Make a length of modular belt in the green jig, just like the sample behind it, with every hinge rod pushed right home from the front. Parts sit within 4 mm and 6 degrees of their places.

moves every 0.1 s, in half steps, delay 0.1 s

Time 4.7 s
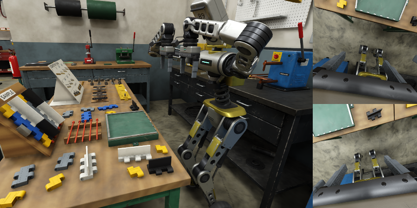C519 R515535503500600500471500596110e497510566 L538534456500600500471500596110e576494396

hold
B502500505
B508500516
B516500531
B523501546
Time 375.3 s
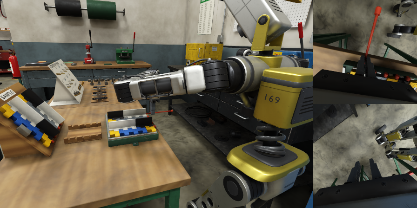C519 R616565486500600500502500400028e687524494 L496592473500600500531500405004e474539404

L488498497
L488498497
L488500497
L491500496
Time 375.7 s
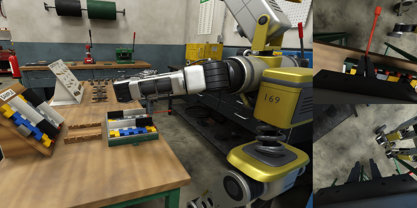C519 R616565486500600500502500400028e687524494 L493592472500600500531500405004e474539403

L491498496
L488498497
L488500497
hold
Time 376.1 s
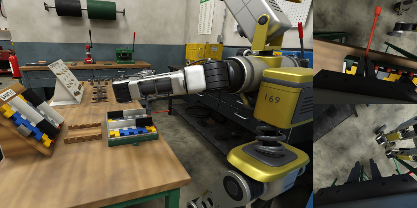C519 R616565486500600500502500400028e687524494 L491592471500600500531500405004e473539402

L498500499
hold
hold
L500500500500500500518
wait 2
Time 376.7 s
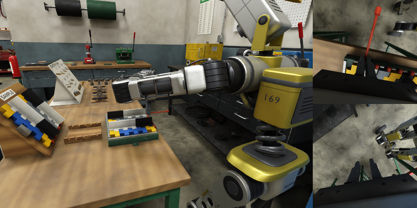C519 R616565486500600500502500400028e687524494 L491592471500600500531500405023e473539401

hold
L506500501
L515502505
L529504509
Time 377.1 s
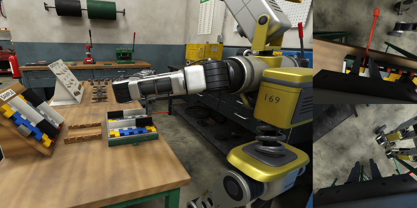C519 R616565486500600500502500400028e687524494 L492592472500600500531500405022e473539402

L543504513
L557504519
L567502526
L573502529
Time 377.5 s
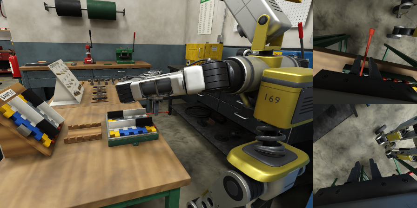C519 R616565486500600500502500400028e687524494 L502593475500600500531500405022e475541407

L574500527
L564500523
L554500520
L542500515
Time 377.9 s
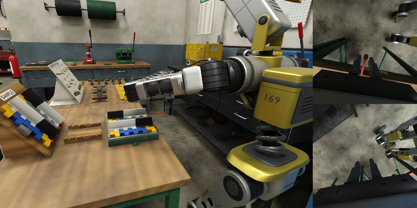C519 R616565486500600500502500400028e687524494 L517593481500600500531500405022e480543418

L531502510e509498519
L518502504
hold
L502500501
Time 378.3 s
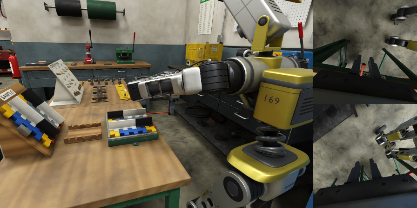C519 R616565486500600500502500400028e687524494 L523593482500600500531500405022e483544423

L500500500500500500477
hold
L500500500
hold
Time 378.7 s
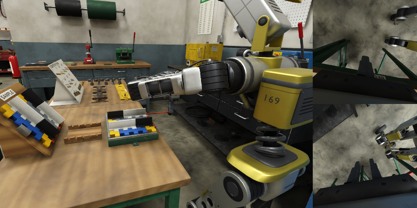C519 R616565486500600500502500400028e687524494 L523593482500600500531500405000e483544423

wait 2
L498500499
L493500497
L489500495
L489500495
L489500495
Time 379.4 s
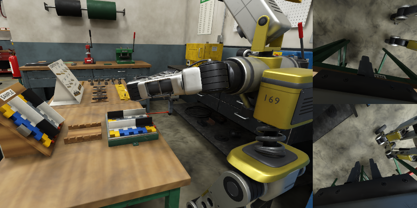C519 R616565486500600500502500400028e687524494 L522593482500600500531500405000e482543421

L489500495
L489500495
L489500495
L491500496
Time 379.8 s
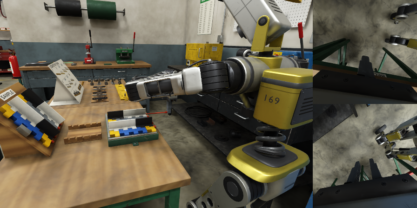C519 R616565486500600500502500400028e687524494 L519593481500600500531500405000e481543420

L491500496
L491500496
L489498495
L488498497
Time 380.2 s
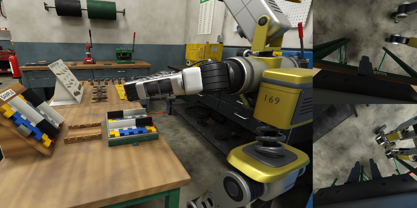C519 R616565486500600500502500400028e687524494 L517593480500600500531500405000e480543418

L488500497
L490500498
L490500498
L488500497
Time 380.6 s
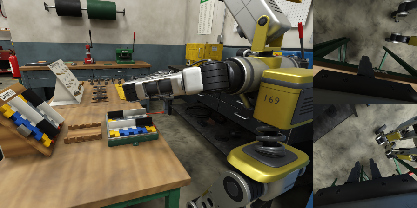C519 R616565486500600500502500400028e687524494 L515593479500600500531500405000e479543416

L489498495
L489498495
L488500497
L490500498
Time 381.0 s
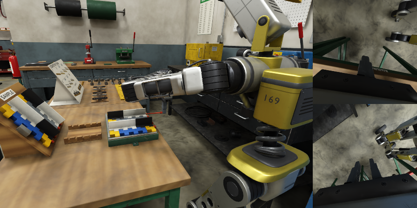C519 R616565486500600500502500400028e687524494 L512593478500600500531500405000e478542415

L490500498
L488500497
L489500495
L489500495
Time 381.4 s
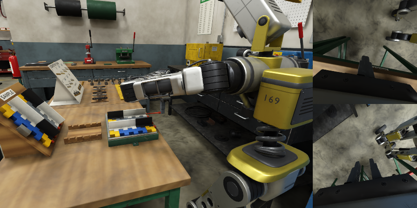C519 R616565486500600500502500400028e687524494 L510593478500600500531500405000e478542413

L489500495
L489502495
L490502498
L488500497
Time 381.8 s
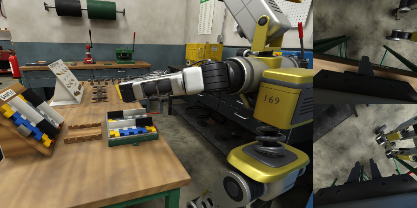C519 R616565486500600500502500400028e687524494 L507593476500600500531500405000e477542411

L488500497
L490500498
L490500498
L490500498
